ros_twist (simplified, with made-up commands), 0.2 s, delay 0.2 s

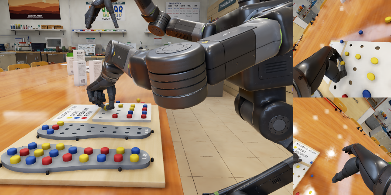R 583 -118 323, 0 0 -100, 100 0 0, 96, tips 15 -12 123, 21 106 124, 4 106 125, -13 107 122, -28 104 102. L 535 67 20, 0 1 -100, -76 65 0, 4, tips 18 -33 106, 18 -59 108, 6 -45 63, -10 -42 56, -22 -42 51. Camera 346 770 230, 6 -97 -22, -100 -6 1

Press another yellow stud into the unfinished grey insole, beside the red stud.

right_twist: {linear: {x: 0.000, y: 0.000, z: 0.000}, angular: {x: 0.00, y: 0.00, z: 0.00}}
right_gripper: {position: 0.096}
right_thumb: {thumb_x: 0.000, thumb_y: 0.000, thumb_z: 0.000}
right_index: {index_x: 0.000, index_y: 0.000, index_z: 0.000}
right_middle: {middle_x: 0.000, middle_y: 0.000, middle_z: 0.000}
right_ring: {ring_x: 0.000, ring_y: 0.000, ring_z: 0.000}
right_little: {little_x: 0.000, little_y: 0.000, little_z: 0.000}
left_twist: {linear: {x: 0.005, y: 0.006, z: 0.063}, angular: {x: 0.00, y: 0.00, z: 0.00}}
left_gripper: {position: 0.000}
left_thumb: {thumb_x: 0.000, thumb_y: 0.000, thumb_z: 0.000}
left_index: {index_x: 0.000, index_y: 0.000, index_z: 0.000}
left_middle: {middle_x: 0.000, middle_y: 0.000, middle_z: 0.000}
left_ring: {ring_x: 0.000, ring_y: 0.000, ring_z: 0.000}
left_little: {little_x: 0.000, little_y: 0.000, little_z: 0.000}
